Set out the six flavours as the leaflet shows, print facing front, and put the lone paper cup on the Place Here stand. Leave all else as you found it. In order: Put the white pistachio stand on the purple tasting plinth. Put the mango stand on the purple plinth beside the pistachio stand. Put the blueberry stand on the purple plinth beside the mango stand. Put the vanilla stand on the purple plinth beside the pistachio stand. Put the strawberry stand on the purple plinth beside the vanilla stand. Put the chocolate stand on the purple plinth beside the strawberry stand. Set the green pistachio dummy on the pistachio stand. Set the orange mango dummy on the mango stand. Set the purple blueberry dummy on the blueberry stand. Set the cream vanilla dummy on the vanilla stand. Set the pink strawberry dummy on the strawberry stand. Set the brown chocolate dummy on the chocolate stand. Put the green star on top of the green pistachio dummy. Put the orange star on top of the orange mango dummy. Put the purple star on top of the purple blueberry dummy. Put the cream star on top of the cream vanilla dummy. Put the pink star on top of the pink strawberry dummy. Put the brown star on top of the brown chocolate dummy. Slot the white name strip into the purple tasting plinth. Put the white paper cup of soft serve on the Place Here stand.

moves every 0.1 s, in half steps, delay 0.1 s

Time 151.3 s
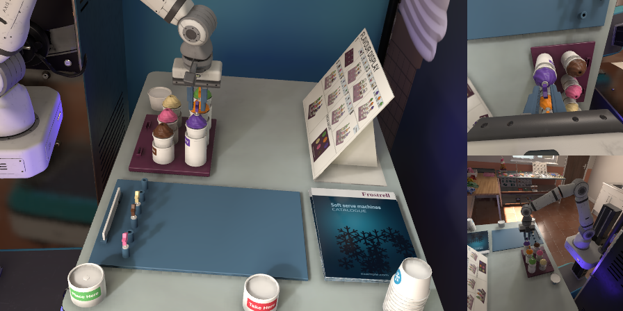C535 R488671543500598518400500504019e406571550

R497446495
R490454482
R480474463500500500505
R467498443
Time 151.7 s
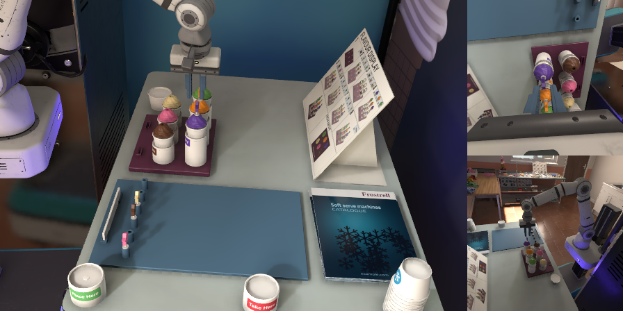C535 R486662540501598517400500504019e402569550

R456518426
R447534415
R447542410
R447548410
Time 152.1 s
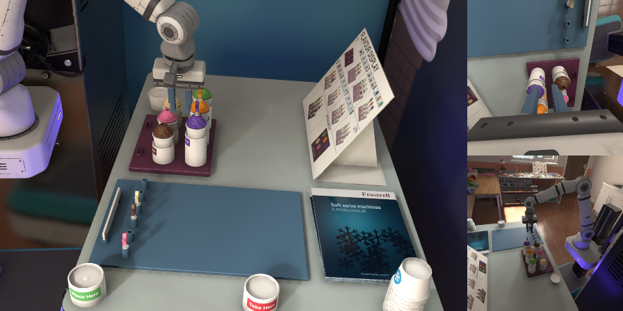C535 R476668524501598518400500504024e398569544

R448552412
R449556414
R450558416
R451562417
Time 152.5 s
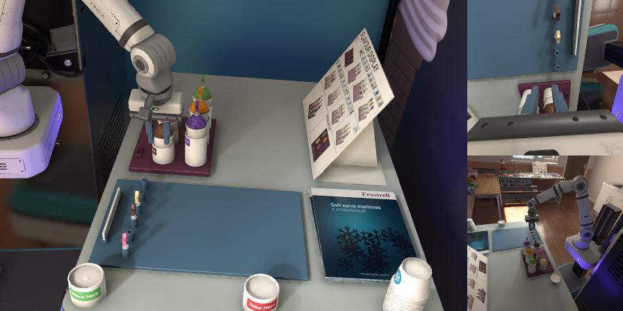C535 R466679506501598518400500504024e399571536

R455562424
R462558439
R474548455
R484536475
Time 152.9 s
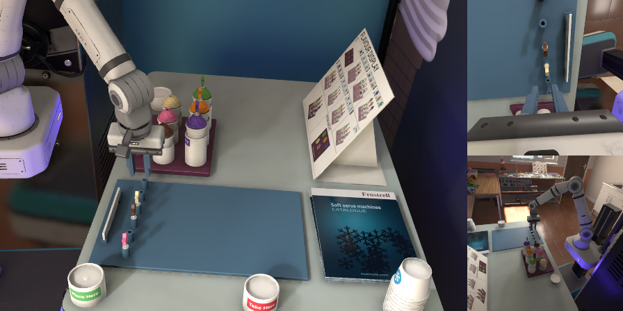C535 R458690493501598518400500504024e401574528

R493524488
hold
hold
hold
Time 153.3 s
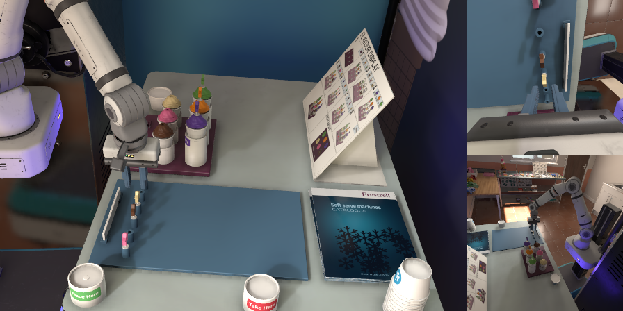C535 R457693492501598517400500504024e402575526

hold
R500510500
R500522500
R502536499
R502544499
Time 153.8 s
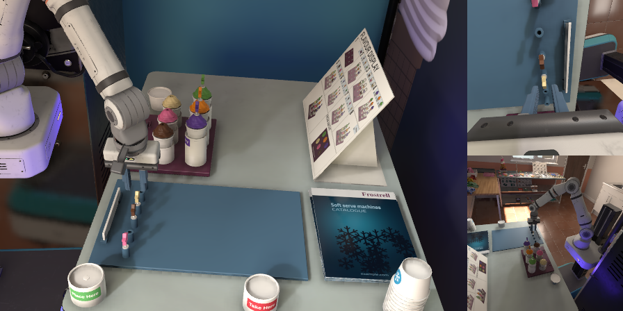C535 R457697492501598517400500504024e404577525

R500540500
R500526500
R500512500
hold
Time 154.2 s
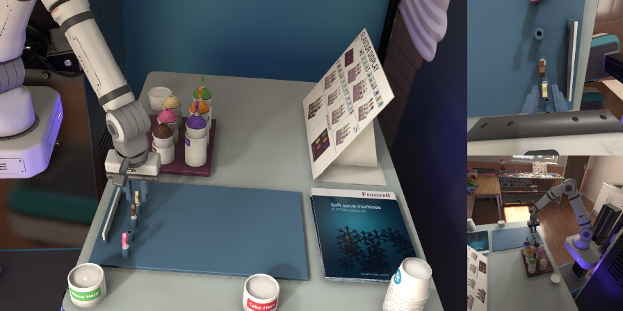C535 R457703492501598518400500504024e407579522

hold
R500498500500500500476
hold
R500500500
hold
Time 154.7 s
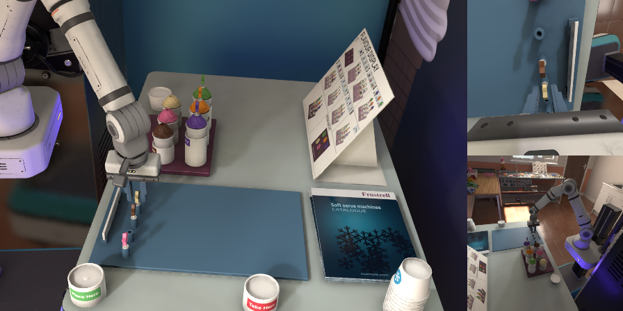C535 R457704492501598518400500504012e407579522

hold
hold
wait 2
R500490500
R500480500
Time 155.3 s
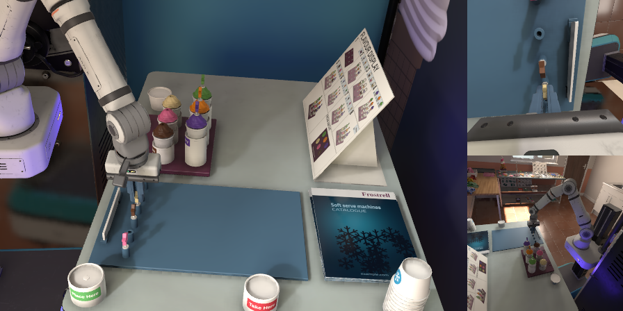C535 R457703492500598518400500504007e407579523

R500468500
R501462502
R501450511
R503442523
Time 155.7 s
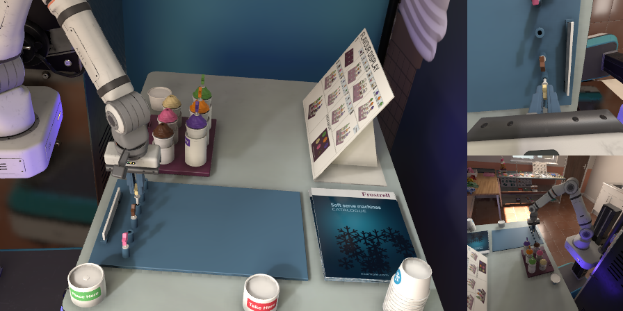C535 R458696492501598517400500504007e403576526

R504436550
R508436573
R509442593
R510452602
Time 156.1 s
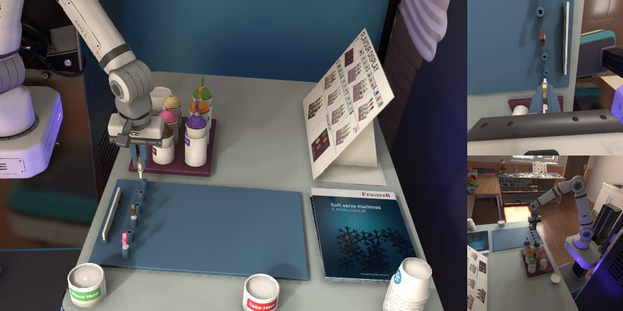C535 R459683506501599517400500504007e396570536

R510460603
R511464605
R511468608
R512472610
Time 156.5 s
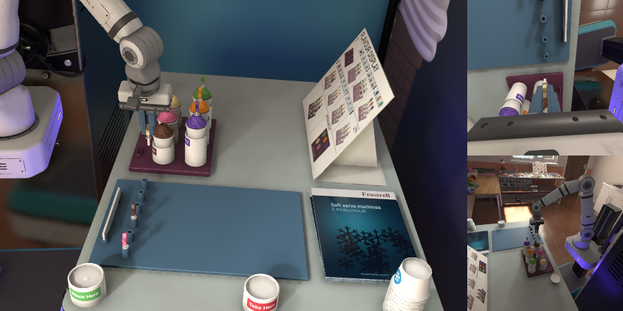C535 R461675527501599517400500504007e390565547

R512478610
R512482610
R512484611
R512486611
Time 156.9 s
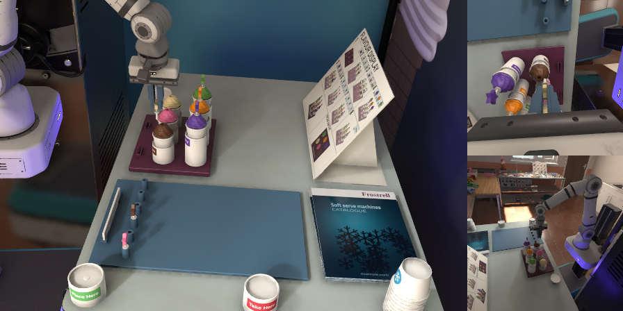C535 R464671549501599517400500504007e386564555

R512492611
R512496611
R512502610
R511508605
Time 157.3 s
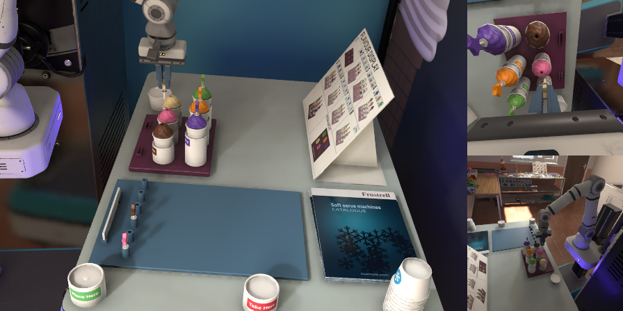C535 R466670572501599517400500504007e387564560

R510516590
R509524570
R507526542
R503524519
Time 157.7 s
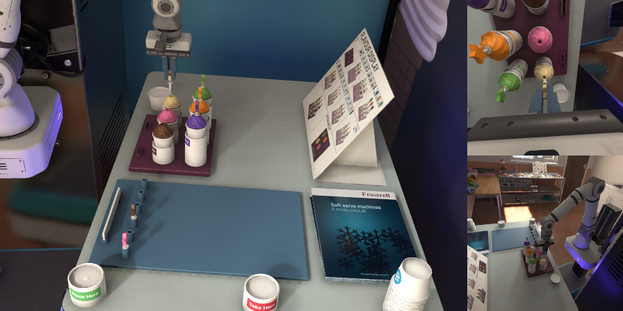C535 R468674586501599517400500504007e391565564

R500514504
hold
R500500500
hold
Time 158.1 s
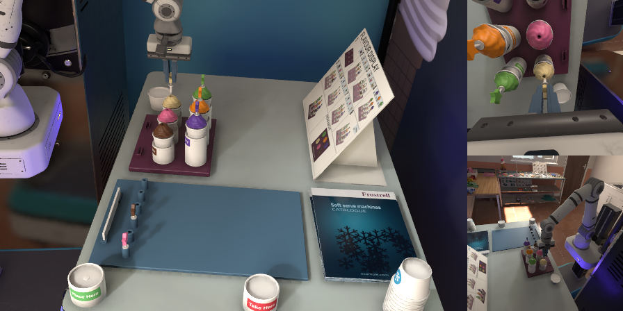C535 R468676587501598518400500504007e392565565

hold
R502502499
R502506499
R502510499
